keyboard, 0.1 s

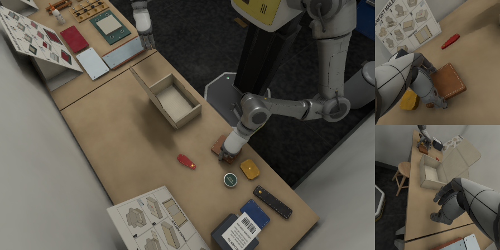R -211 710 747, 0 100 0, 12 0 -99, 31, tips 15 27 134, 25 74 136, 7 74 135, -11 74 131. L 125 839 245, -1 100 -1, 62 1 78, 58, tips 10 2 134, 17 -97 138, 7 -47 72, -10 -44 64. Base. Camera 1654, -5 91 40, 100 5 0

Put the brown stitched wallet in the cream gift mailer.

L> r12 x15 middle 0 0 -1 ring 0 0 -1
